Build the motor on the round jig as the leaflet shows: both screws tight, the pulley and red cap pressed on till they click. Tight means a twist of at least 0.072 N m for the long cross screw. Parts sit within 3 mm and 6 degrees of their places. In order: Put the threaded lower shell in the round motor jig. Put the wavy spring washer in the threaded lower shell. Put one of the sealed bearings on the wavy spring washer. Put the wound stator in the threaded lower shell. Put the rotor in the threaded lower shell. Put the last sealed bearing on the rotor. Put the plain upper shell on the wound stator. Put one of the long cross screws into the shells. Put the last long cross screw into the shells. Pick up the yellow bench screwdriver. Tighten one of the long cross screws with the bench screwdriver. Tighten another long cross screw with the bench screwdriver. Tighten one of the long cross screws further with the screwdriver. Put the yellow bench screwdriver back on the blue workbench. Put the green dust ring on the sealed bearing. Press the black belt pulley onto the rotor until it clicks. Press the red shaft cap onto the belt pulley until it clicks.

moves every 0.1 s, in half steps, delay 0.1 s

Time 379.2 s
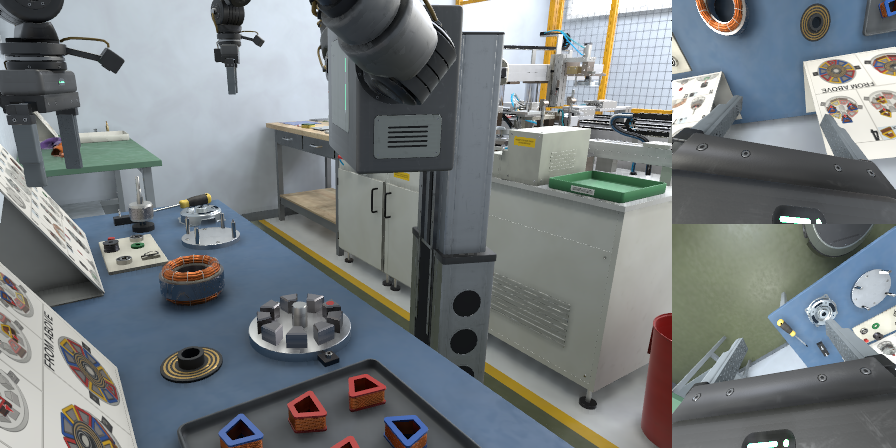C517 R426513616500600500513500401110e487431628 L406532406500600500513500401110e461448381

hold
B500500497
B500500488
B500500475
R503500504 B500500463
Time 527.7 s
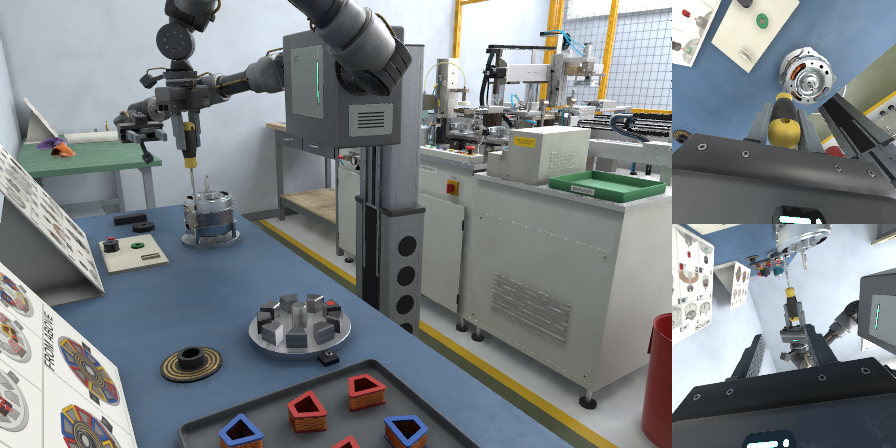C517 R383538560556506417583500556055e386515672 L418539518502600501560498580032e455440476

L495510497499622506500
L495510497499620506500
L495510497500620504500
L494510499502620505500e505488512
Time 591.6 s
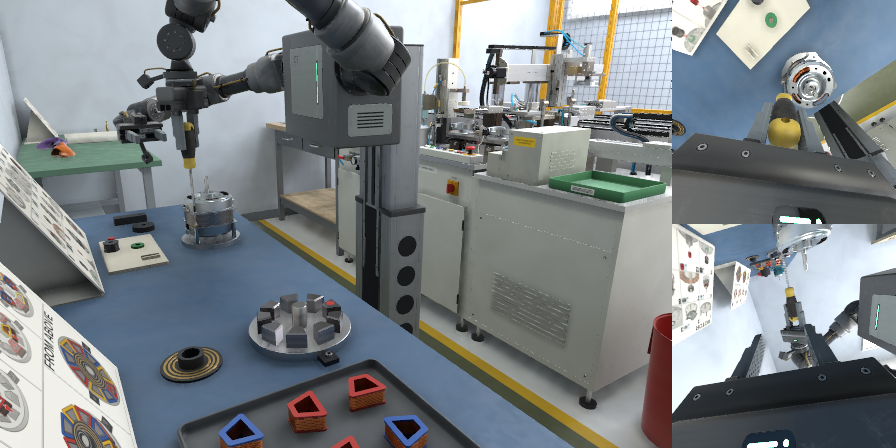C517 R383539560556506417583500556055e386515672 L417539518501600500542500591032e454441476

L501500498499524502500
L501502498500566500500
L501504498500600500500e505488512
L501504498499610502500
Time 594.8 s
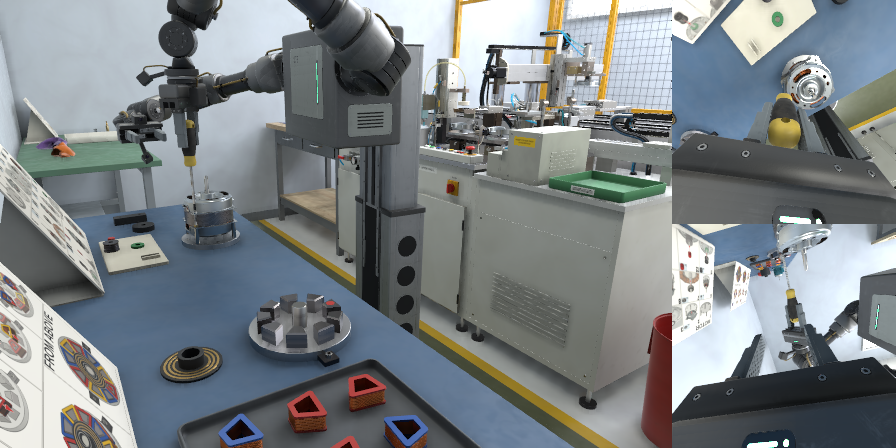C517 R383538560556506417583500556055e386515672 L418538518500600500521500598032e455440475

L498500499500370500500
L500500500500370500500e495516488
L501500498500370500500
L501498498500370500500e496512491
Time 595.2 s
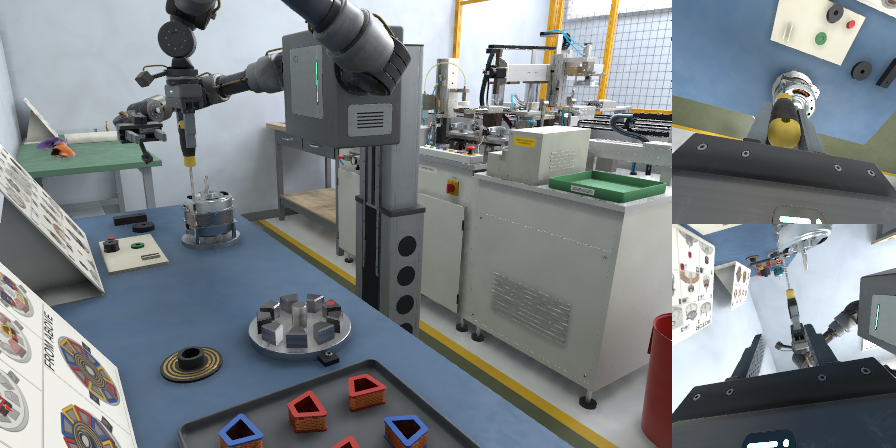C517 R383539560556506417583500556055e386515672 L417538518500600500436500577032e453444473

L500500500500370500500
L500500500500370500500
L503500499500370500500e496514491
L503500499500372500500
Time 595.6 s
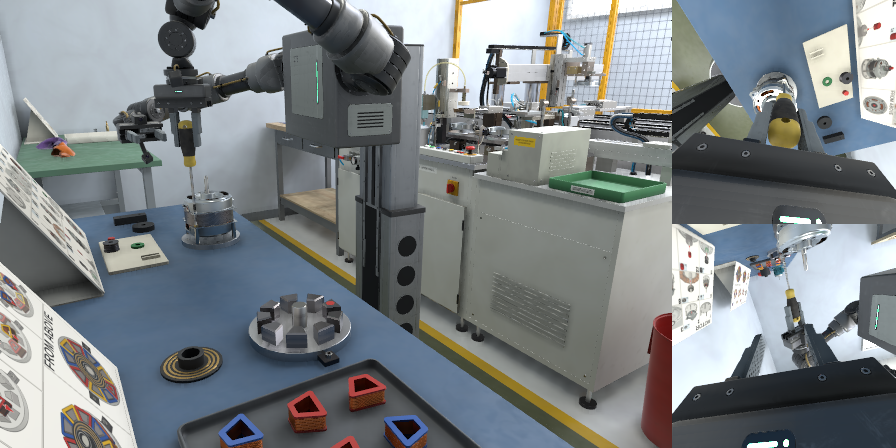C517 R383539560556506417583500556055e386515672 L417538518500600500401500486032e452448470

L503500499500372500500
L500504500500380500500e495516493
L500508500500396500500
L500508500500438500500
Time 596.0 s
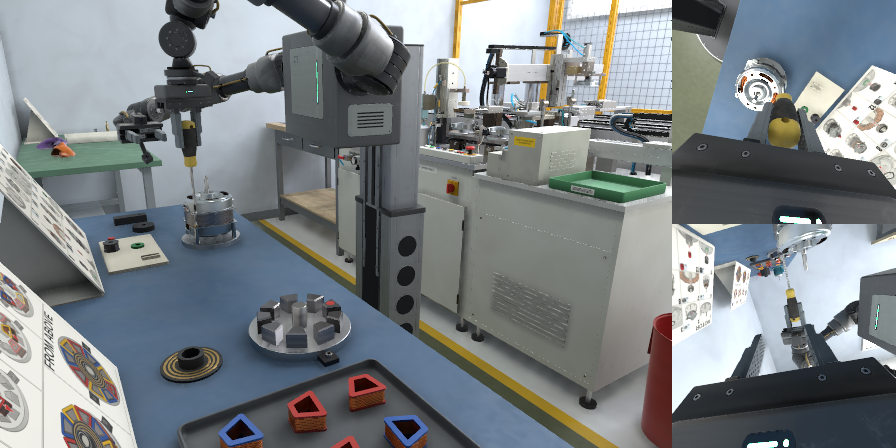C517 R383539560556506417583500556055e386515672 L418539518500600500446500416032e451451469

L502506501500496500500
L501506498500552500500
L501504498500590500500e503488506
L500504500500608500500
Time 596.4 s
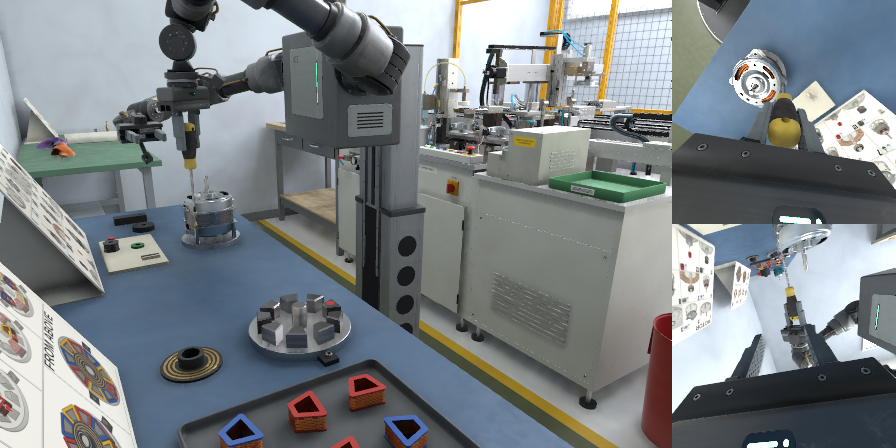C517 R383538560556506417583500556055e386515672 L418540518500600500441500419032e451451469

L500504500498614499500
L500504500498616499500
L500504500498618499500e504486509
L500504500500618500500
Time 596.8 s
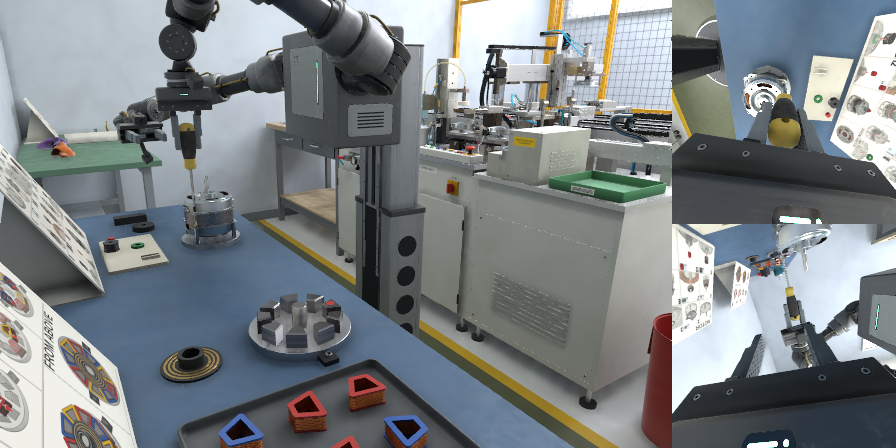C517 R383539560556506417583500556055e386515672 L417540518500600500401500484032e452448470

L502504501500616500500
L502504501500616500500e503486511
L500504500498616499500
L500504500499604497500
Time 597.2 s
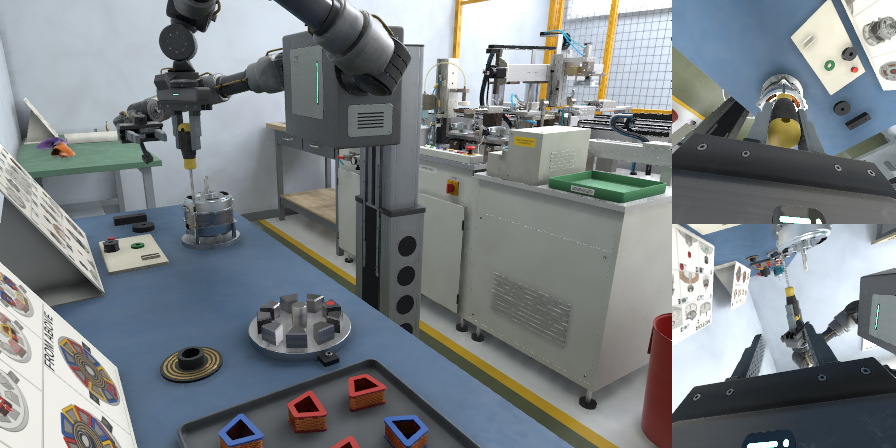C517 R383538560556506417583500556055e386515672 L418540518500600500419500559032e453445472

L502504501500578500500
L503504499500548500500
L503504499500522500500
L500504500501508498500
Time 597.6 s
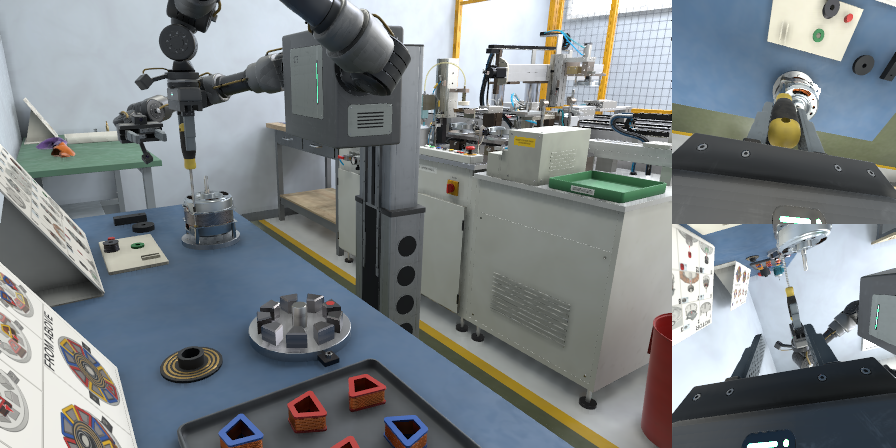C517 R383539560556506417583500556055e386515672 L418540518499600500455500589032e453444473

hold
hold
L502504501500544500500e503492506
L503504499500588500500
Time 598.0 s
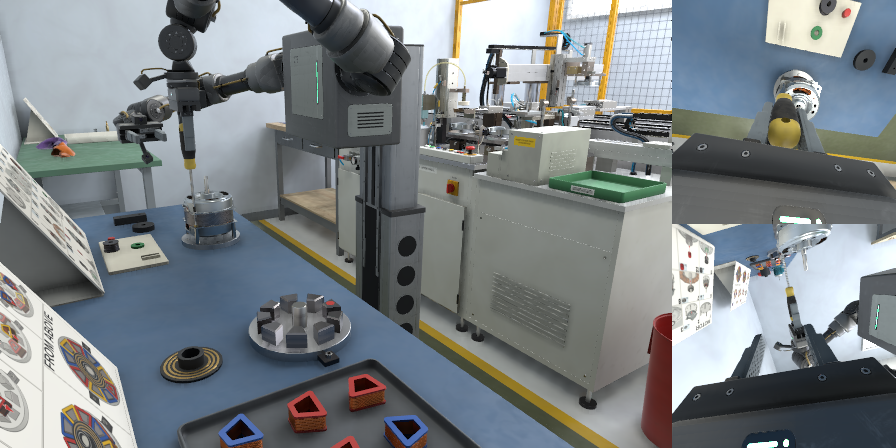C517 R383539560556506417583500556055e386515672 L417540518500600500458500591032e453444473

L503504499500612500500
L502504501501608498500
L502504501499572497500e502490510
L502504501501530498500
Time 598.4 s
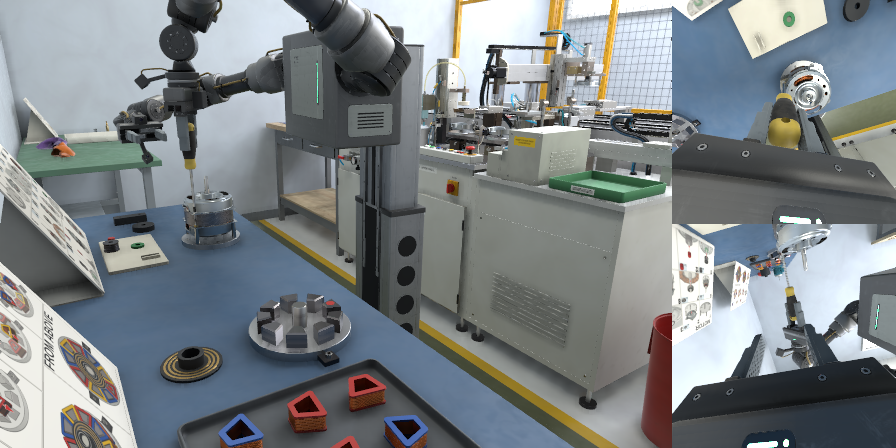C517 R383538560556506417583500556055e386515672 L418540518499600500520500598032e454442474

L503504499500508500500
hold
hold
L501504498501544498500
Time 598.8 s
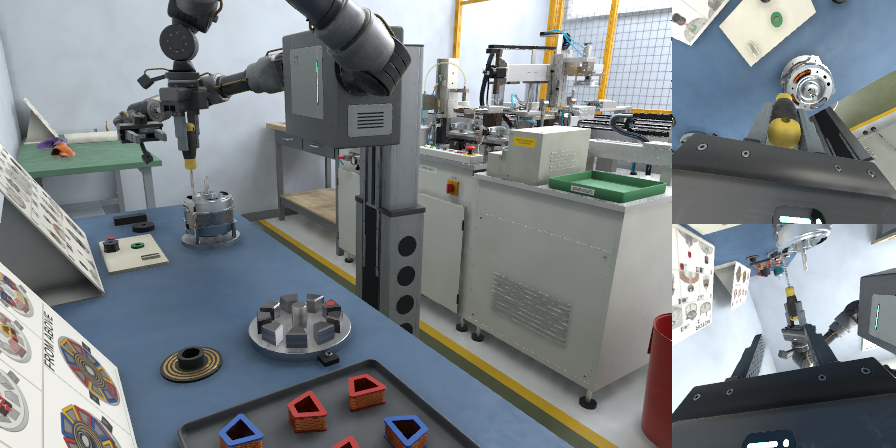C517 R383538560556506417583500556055e386515672 L418540518499600500533500595032e454441475

L500504500499588497500
L502504501499610497500e502486514
L503504499498608499500
L503504499500572500500
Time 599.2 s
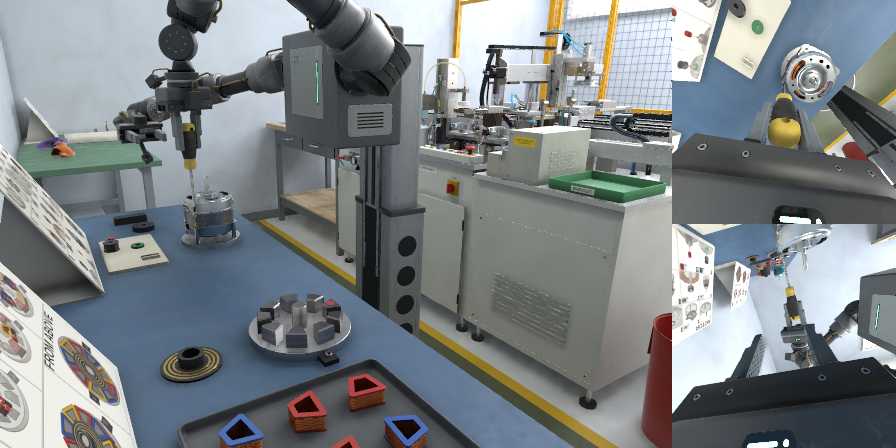C517 R383538560556506417583500556055e386515672 L418540518500600500578500563032e455439477

hold
hold
hold
hold
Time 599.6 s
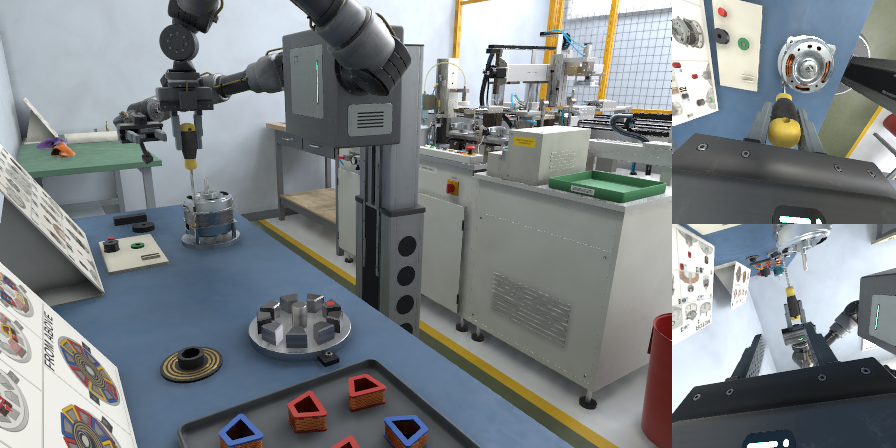C517 R383539560556506417583500556055e386515672 L418540518499600500590501544032e455438477

L502504501499536497500
L503504499499570497500
L503504499501590498500e504490513
L503504499501586498500
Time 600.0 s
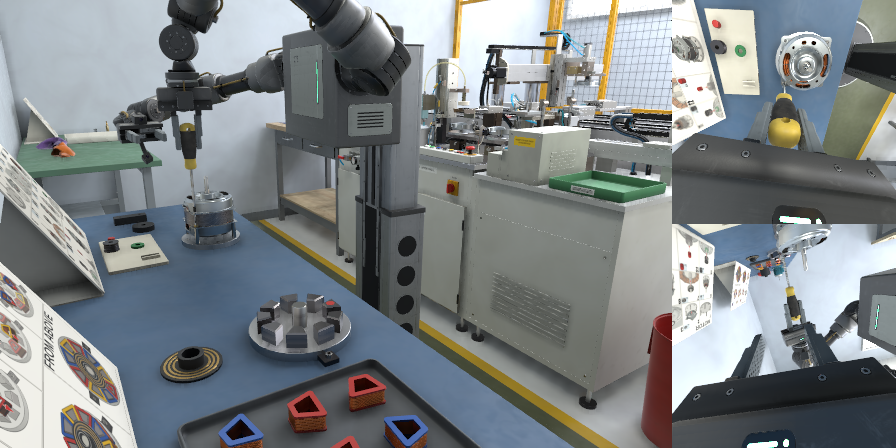C517 R383539560556506417583500556055e386515672 L418540518500600500597501524032e455438478

L503504499501558498500
hold
L503504499499508497500
hold
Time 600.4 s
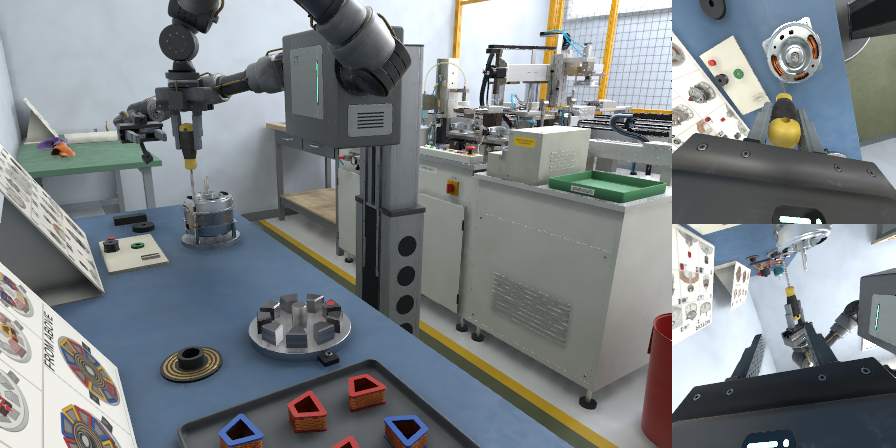C517 R383539560556506417583500556055e386515672 L418540518499600500599501485032e456436479

hold
L503504499
L503504499501520498500
L503504499501552498500
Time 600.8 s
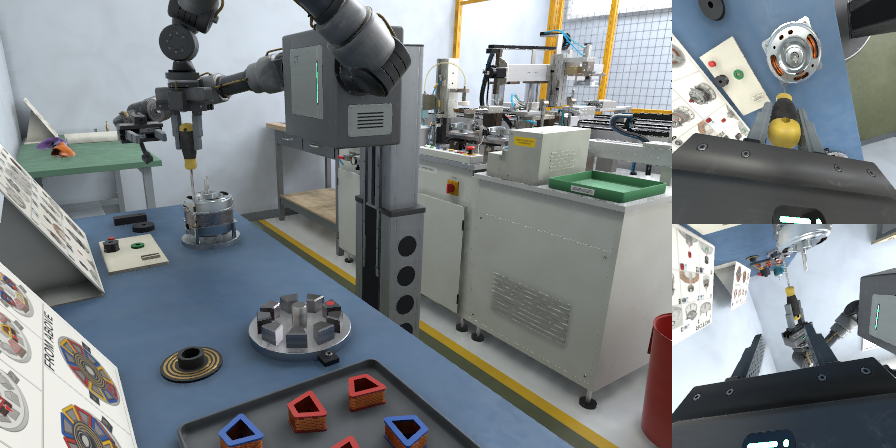C517 R383539560556506417583500556055e386515672 L418540518499600500598501480032e456436479

L503504499499578497500
L503504499498588499500
L503504499498572499500
L501504498499542497500
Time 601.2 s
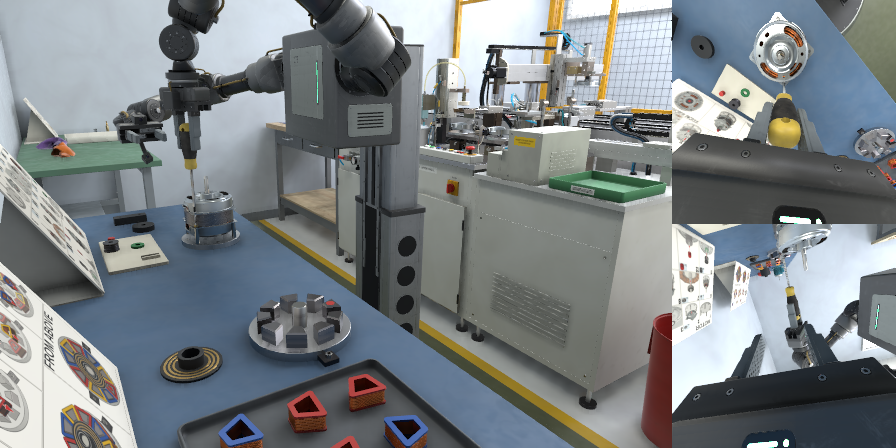C517 R383539560556506417583500556055e386515672 L418540518499600500579501439032e457435480

hold
hold
L503504499
L503504499498502499500
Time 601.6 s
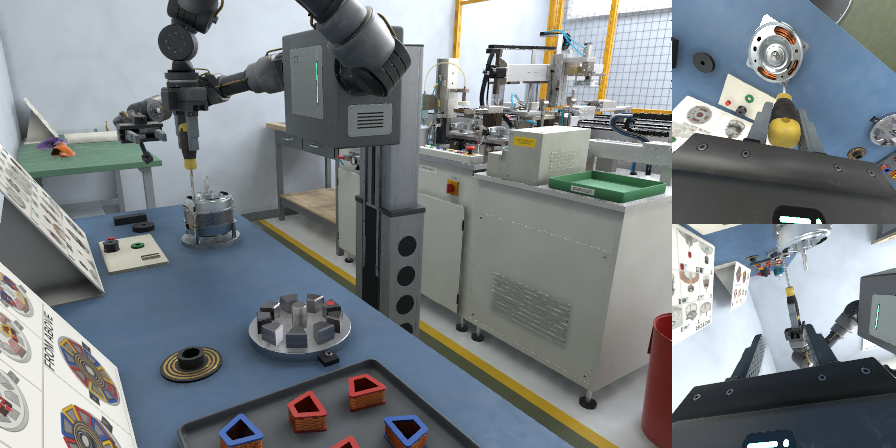C517 R383539560556506417583500556055e386515672 L418540518500600500572500431032e457435480

L503502499498494499500e501496507
L503500499500488500500e500496504
hold
L501498498499496497500
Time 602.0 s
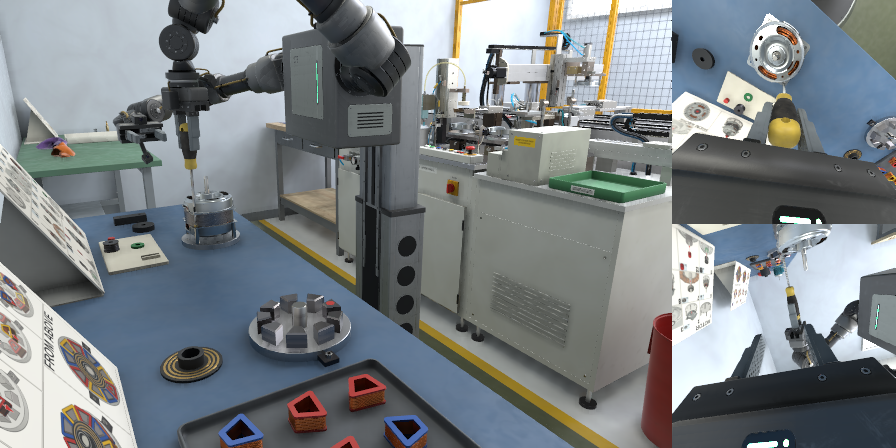C517 R383538560556506417583500556055e386515672 L418540518499600500576501435032e457434481

hold
hold
L503500499
L503484499
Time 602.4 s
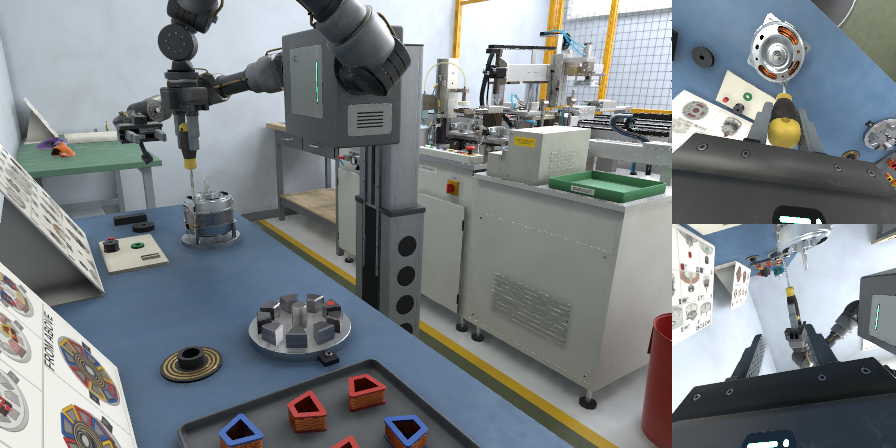C517 R383539560556506417583500556055e386515672 L418540518500600500576500435032e457434481

L503458499
L504430509500494500500
L507410526500484500500
L513410549500470500500
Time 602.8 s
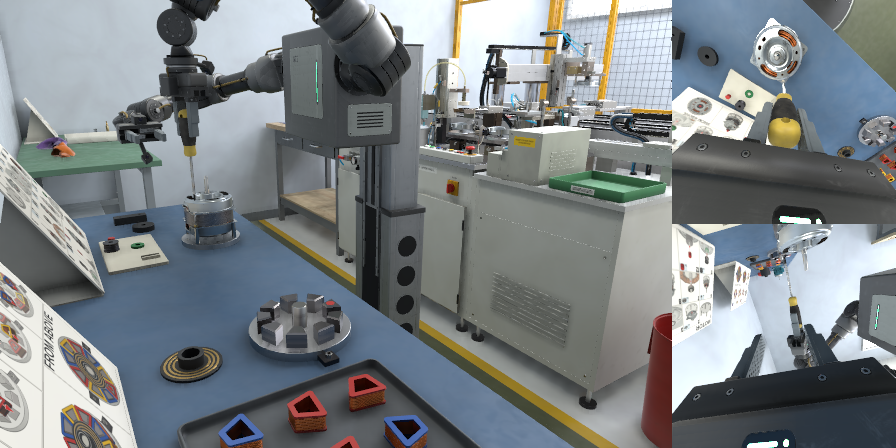C517 R383539559556506417583500556055e386515672 L418530519500600500578500437032e461430481

L520420571500454500500
L523452586500444500500
L525490596500438500500e487496552
L525528592500438500500e466514552
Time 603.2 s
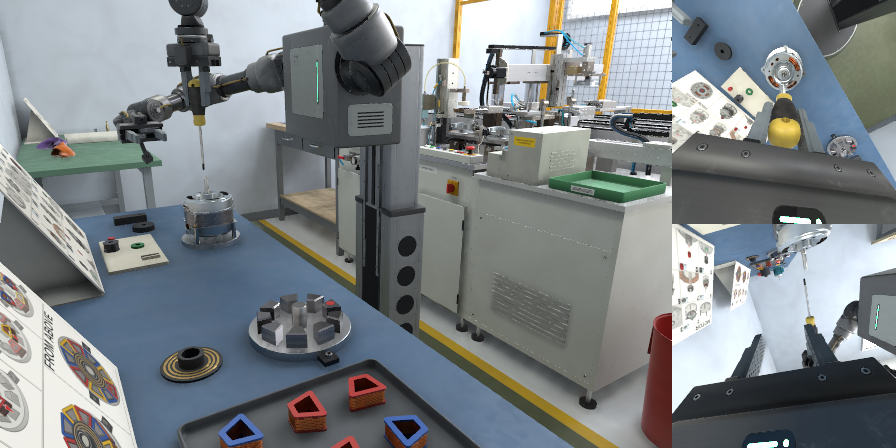C517 R383539560556506417583500556055e386515672 L423517536500600500596500471032e465424491

L522556579500446500500e454528546
L516568556502462501500e449538532
L509570531502478501500e456540520
L503562511e463536510
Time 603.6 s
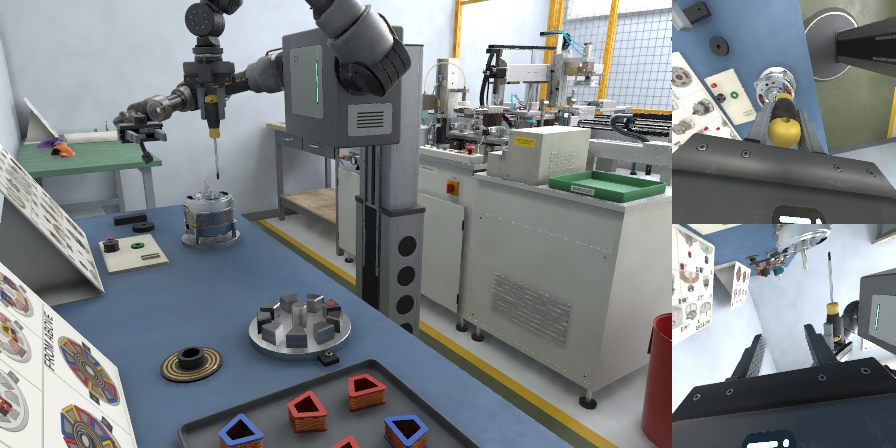C517 R383539560556506417583500556055e386515672 L426530548500600500600500499032e455430499

L502554501e470532507
L502540501e478522504
L502520501500500500500
L500504500
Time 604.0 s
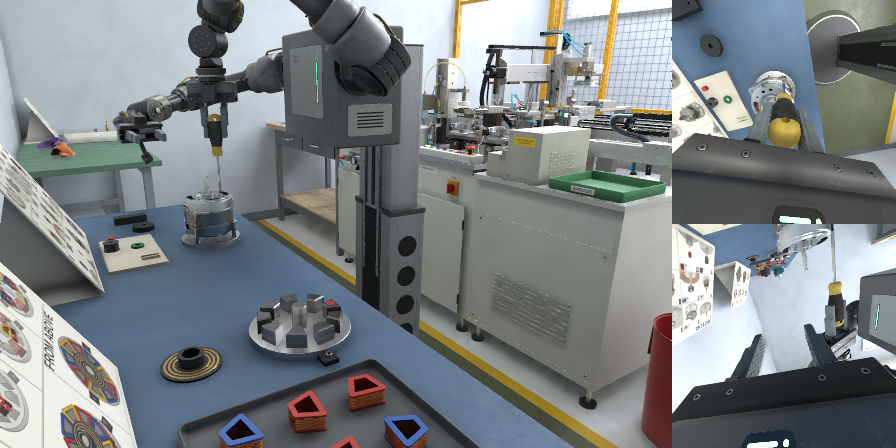C517 R383539560556506417583500556055e386515672 L426538549500600500600500500032e451434500

hold
hold
hold
L500504500
L500508500
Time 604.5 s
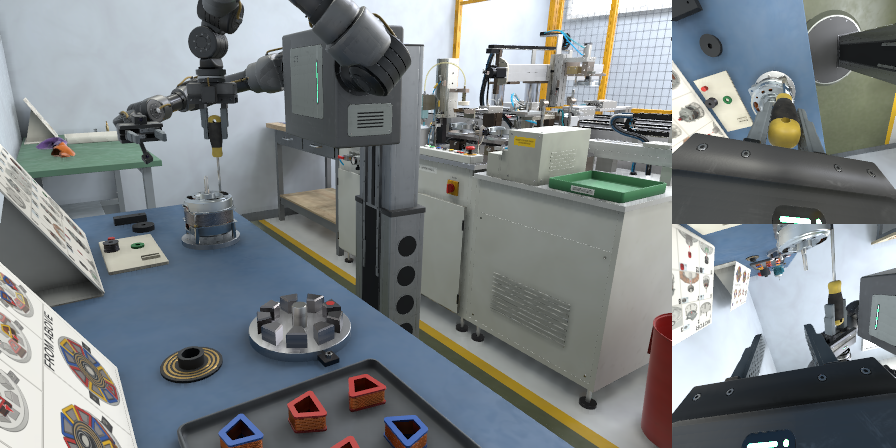C517 R383539560556506417583500556055e386515672 L426538548500600500600500500032e451435500

L500510500
L500508500
L502506501500512500500
L503504499500526500500
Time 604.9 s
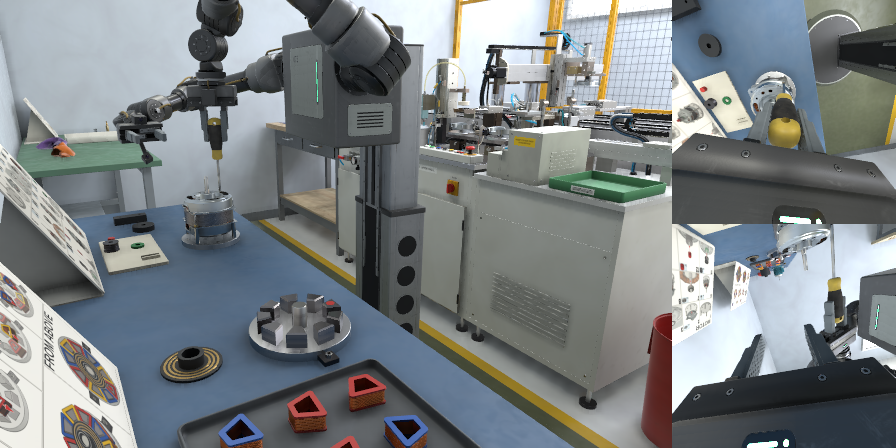C517 R383539560556506417583500556055e386515672 L426540548500600500600500500032e450436500

L503504499500542500500
L501504498501554498500
L500504500501550498500
L500504500501536498500
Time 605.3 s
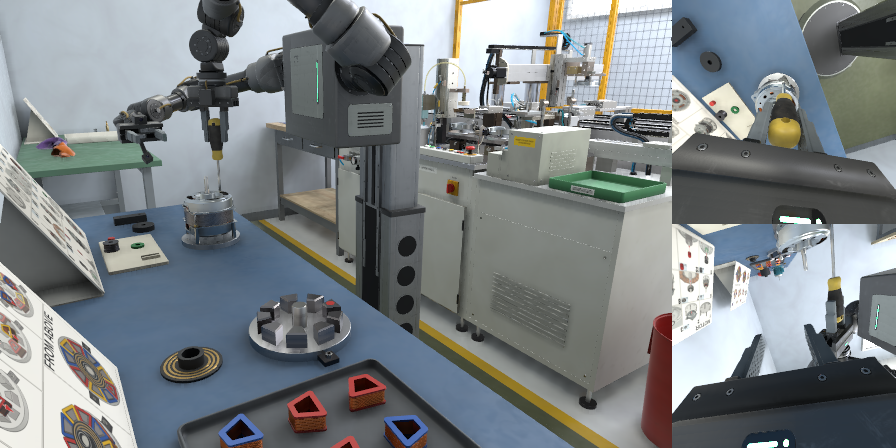C517 R383538560556506417583500556055e386515672 L426540548499600500597501476032e450435500

L500504500500522500500
hold
hold
hold
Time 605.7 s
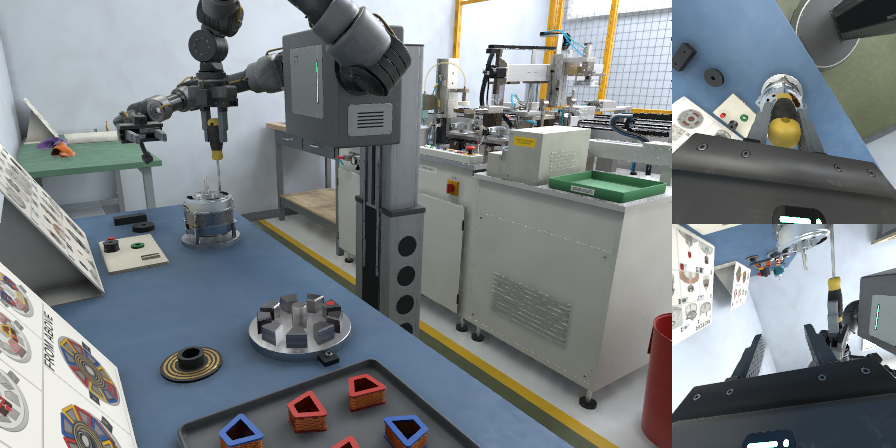C517 R383539560556506417583500556055e386515672 L426540548500600500592500461032e450435500

L500502500500496500500
L500500500500488500500
hold
hold
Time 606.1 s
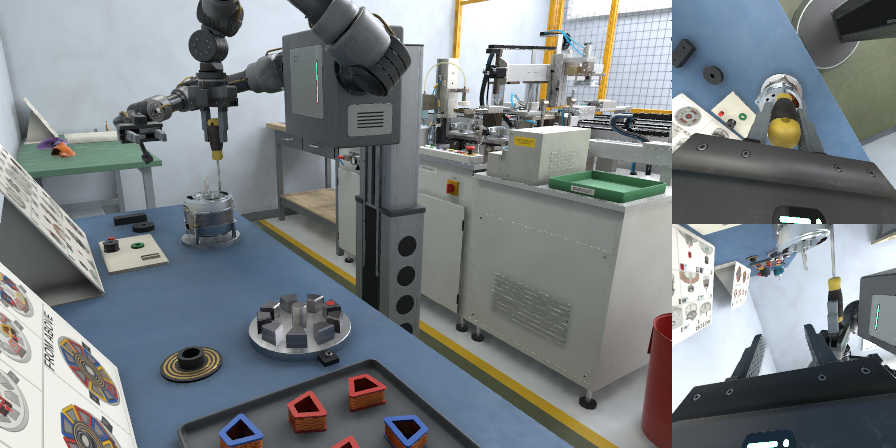C517 R383539560556506417583500556055e386515672 L426540548500600500594500466032e450435500

L503498499500498500500
hold
hold
L500500500
L500484500e510488503
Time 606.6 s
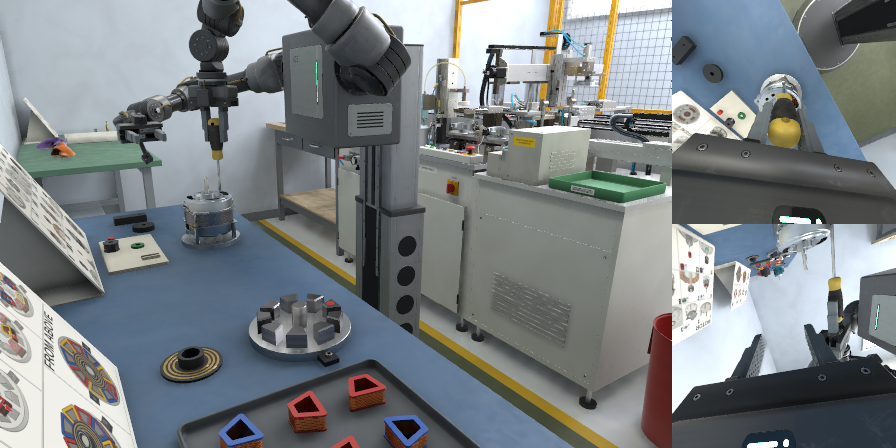C517 R383539560556506417583500556055e386515672 L426540548500600500594500466032e450435500

L500458500e525472499
L496438498500486500500e534466495
L488438496500462500500e528474490
L481452493500430500500e514488489
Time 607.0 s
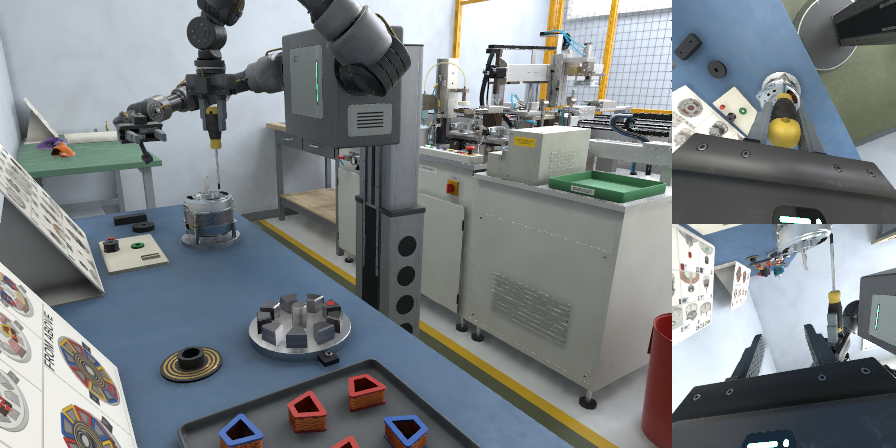C517 R383539560556506417583500556055e386515672 L425530548500600500597500477032e456430499

L476474490500404500500e499502488
L473490491500386500500e488514489
L471496492500382500500e483520489
L471498492500380500500e482522491
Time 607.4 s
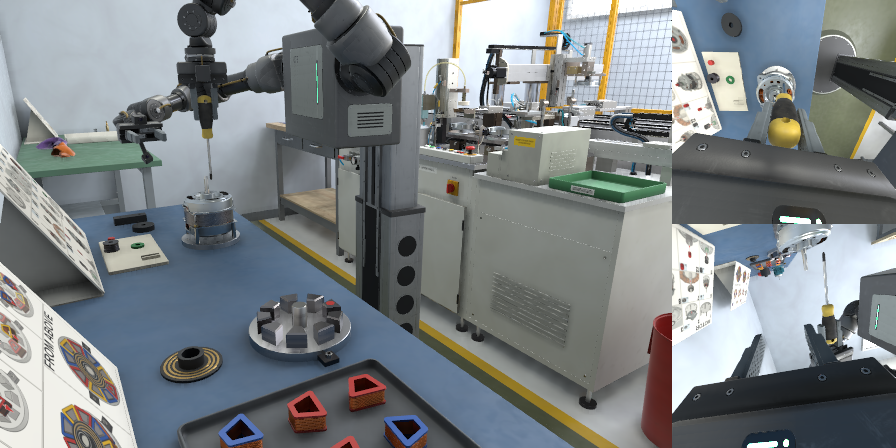C517 R383539560556506417583500556055e386515672 L421526547500600500592500539032e455431498

L472500490500380500500e480522490
L472500490500380500500e480522490
L472500490499380502500e481524493
L472500490499378502500e483526494
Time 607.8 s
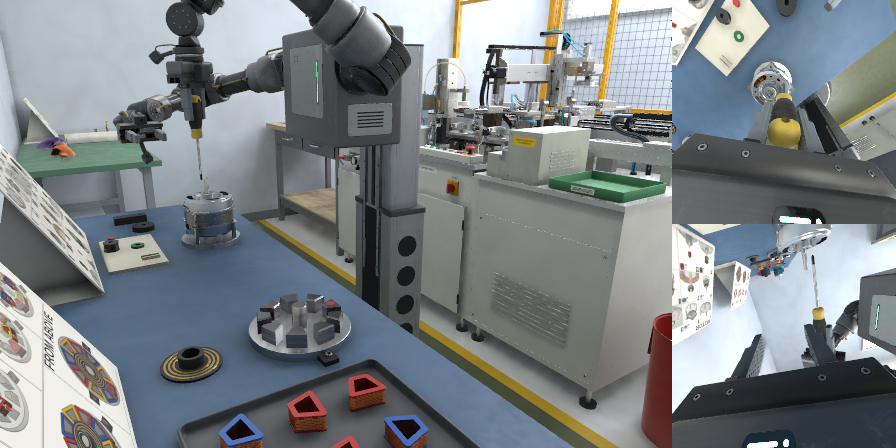C517 R383538560556506417583500556055e386515672 L415526545501600500533500594032e451435496

L472500490499380502500e482524495
L471500492500380500500e482524495
L472500490500378500500e481526497
L472500490500380500500e489514503
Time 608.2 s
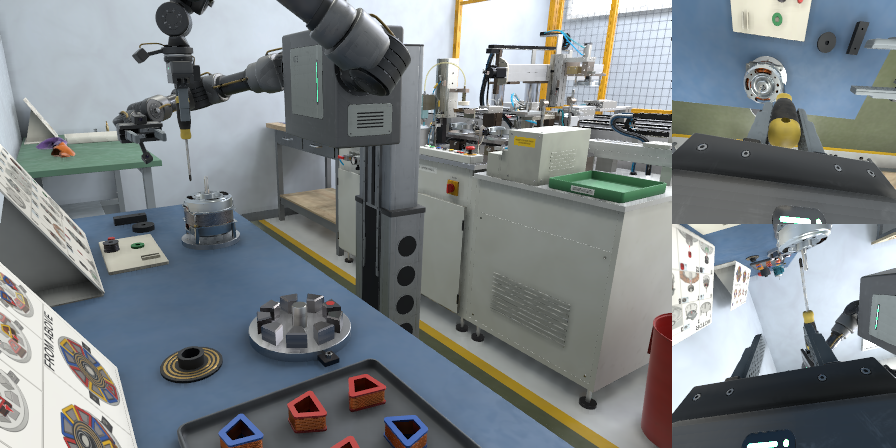C517 R383538560556506417583500556055e386515672 L409526543500600500452500588032e447440495

L470500489500380500500e492508507
L472500490500380500500e496502512
L472500490499380502500e493508510
R508494488 L472498490499384502500e496502512
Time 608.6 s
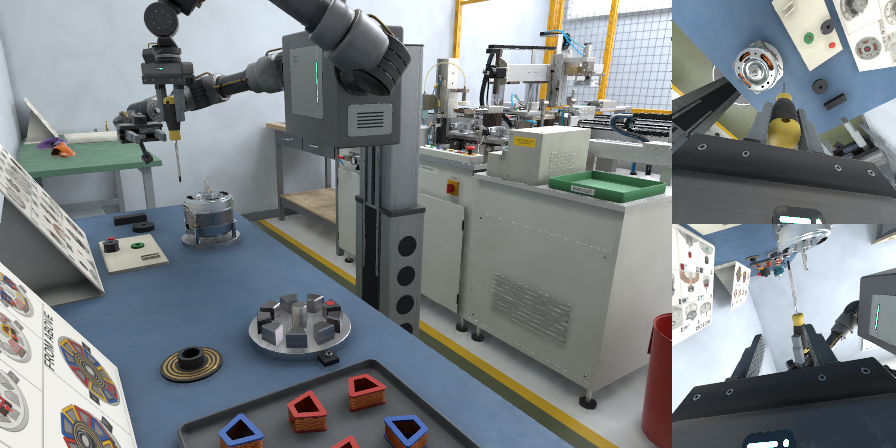C517 R383539560556506417583500556055e386515672 L403526540500600500403500523032e445443496

R521486468 L473500491500390500500e494504511
R536480449 L478500491500410500500e492510507
R546476433 L485500494500434500500e494508503
R547480430 L491500495500460500500e500500504
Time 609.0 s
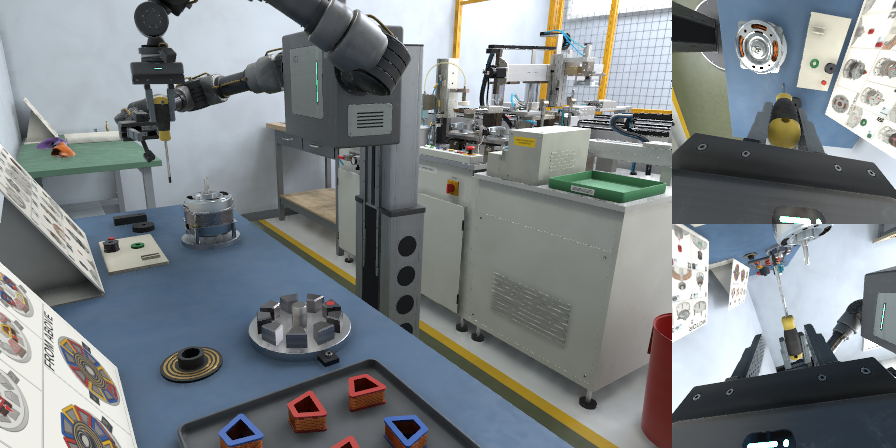C517 R387536553556506417583500556055e385515669 L398526539500600500411500455032e444444498

R544486437
R537494445
R533498454
R525500465
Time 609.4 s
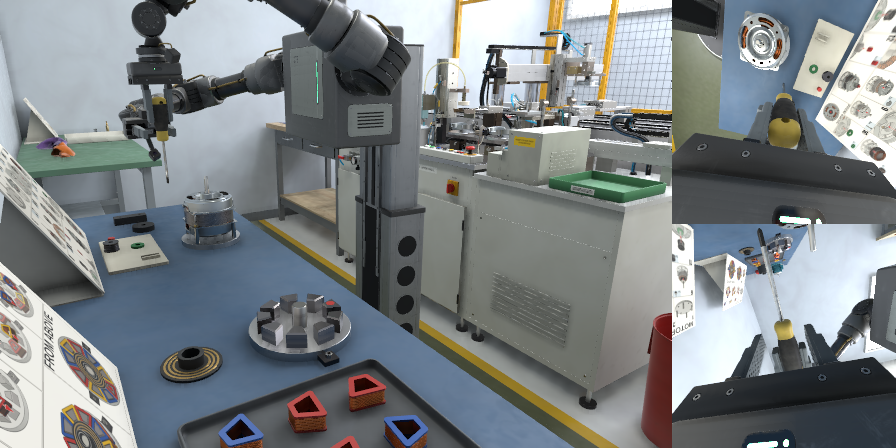C517 R396533539556506417583500556055e382518659 L397526538500600500417500444032e444444498

R512500481
R503500495500500500460
R500500500500500500460
R501500503500500500460
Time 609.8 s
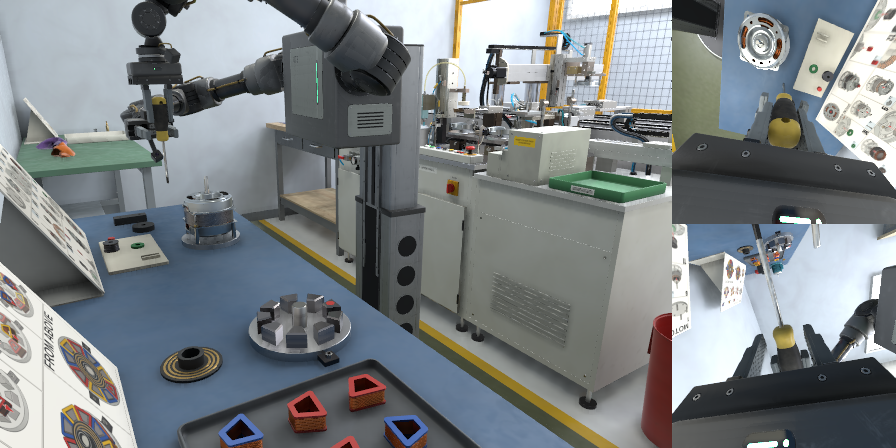C517 R398534537556506417583500556038e381518657 L397526538500600500417500444032e444444498

R502500501500500500462
L502498501500498500500
hold
hold
hold
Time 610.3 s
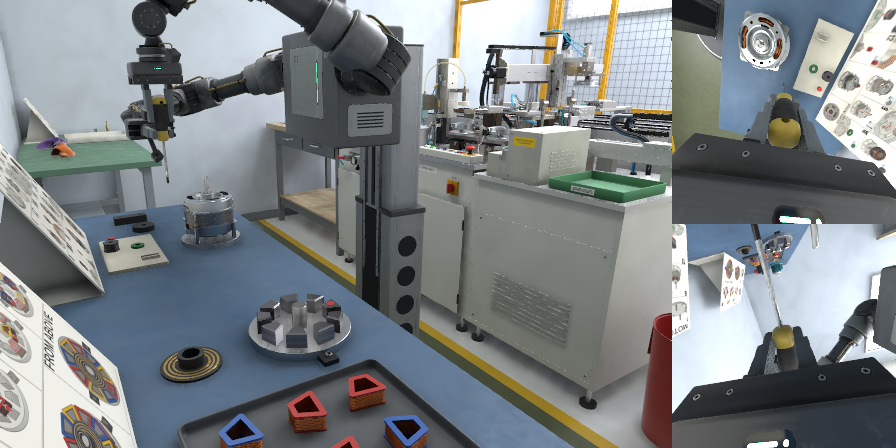C517 R398533537556506418583500556026e381518657 L397526539500600500417500444032e444444498

L500500500502500501523
hold
hold
hold
R500498500
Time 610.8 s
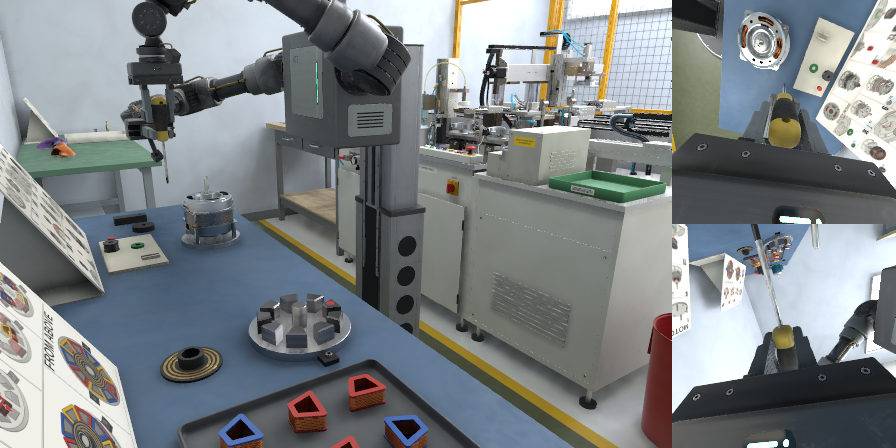C517 R398534537556507417583500556026e381518658 L397526539500600500417500444046e444444498

hold
hold
hold
L500472500
L500442500e526460520
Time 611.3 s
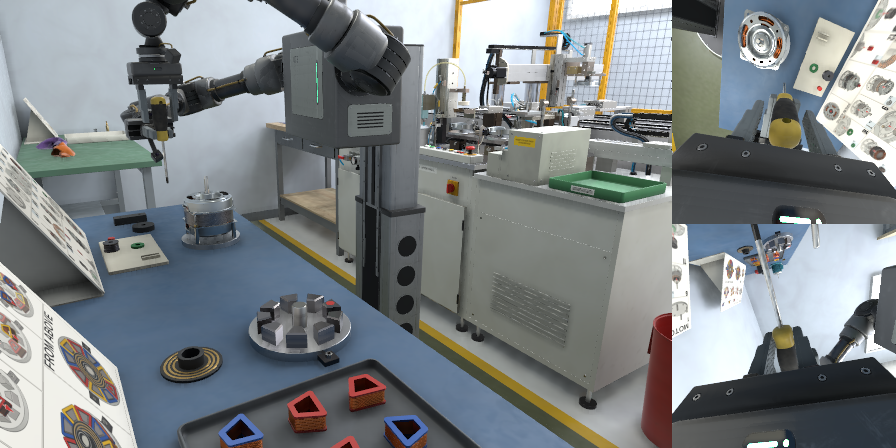C517 R398534537556506417583500556026e381518658 L397525538500600500417500444055e445443498

L502414501e542438533
L509406496
L526422466
R501502503500500504500 L543454434
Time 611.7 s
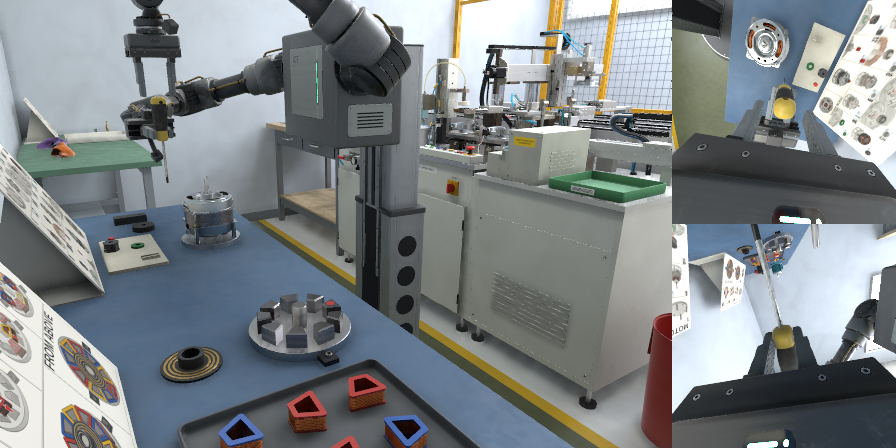C517 R398533537556506417583500556026e381518658 L398510538500600500417500444055e451434502

R497516514502500517500 L556486409
R495530531505498534500 L560504405
R490546558508492554500e501436537 L560524410e542500402
R486556579511488566500e503422542 L556540418498500499500
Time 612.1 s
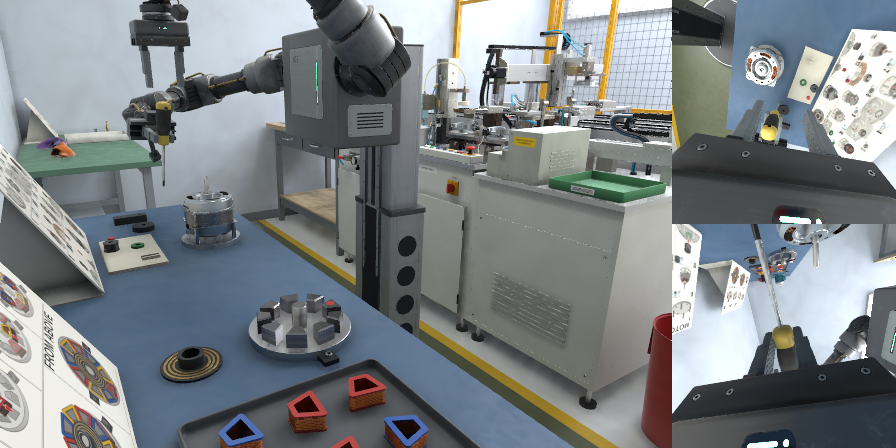C517 R397538541555517418582512557026e381515660 L409507521499600501417500444055e460430486

R485562589512482572500 L552556426
R485564589514476573500 L547564425
R485566587517470572500 L547568423
R483564586520468571500 L546566420
